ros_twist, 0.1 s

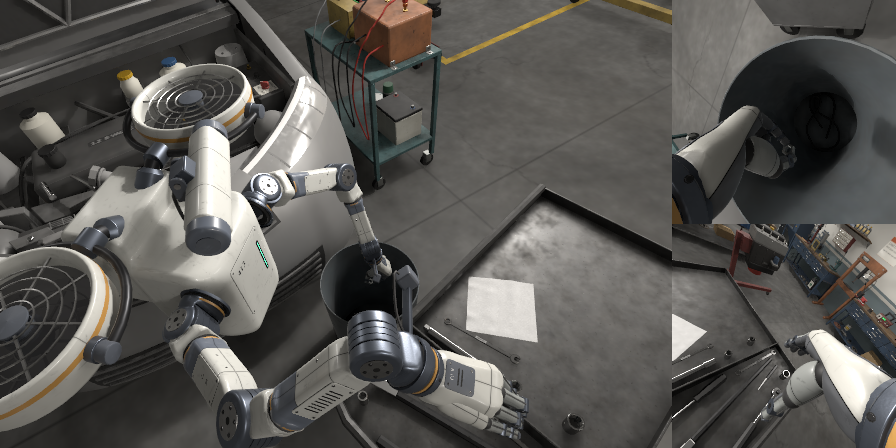R 572 -218 1119, 10 10 -99, 100 0 10, 96, tips 15 -12 123, 21 106 124, 4 106 125, -13 107 122, -28 104 102. L 272 339 449, -49 -10 -87, -78 -38 49, 7, tips 16 -31 124, 16 -60 125, 7 -45 63, -10 -43 56, -22 -42 51. Camera 512 -434 1744, -26 59 -76, 96 26 -12

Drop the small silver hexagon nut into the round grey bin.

right_twist: {linear: {x: 0.000, y: 0.000, z: 0.000}, angular: {x: 0.00, y: 0.00, z: 0.00}}
right_gripper: {position: 0.096}
right_thumb: {thumb_x: 0.000, thumb_y: 0.000, thumb_z: 0.000}
right_index: {index_x: 0.000, index_y: 0.000, index_z: 0.000}
right_middle: {middle_x: 0.000, middle_y: 0.000, middle_z: 0.000}
right_ring: {ring_x: 0.000, ring_y: 0.000, ring_z: 0.000}
right_little: {little_x: 0.000, little_y: 0.000, little_z: 0.000}
left_twist: {linear: {x: 0.000, y: 0.000, z: 0.000}, angular: {x: 0.00, y: 0.00, z: 0.00}}
left_gripper: {position: 0.005}
left_thumb: {thumb_x: -0.001, thumb_y: 0.027, thumb_z: 0.005}
left_index: {index_x: -0.005, index_y: -0.028, index_z: 0.006}
left_middle: {middle_x: 0.000, middle_y: 0.000, middle_z: 0.000}
left_ring: {ring_x: 0.000, ring_y: 0.000, ring_z: 0.000}
left_little: {little_x: 0.000, little_y: 0.000, little_z: 0.000}
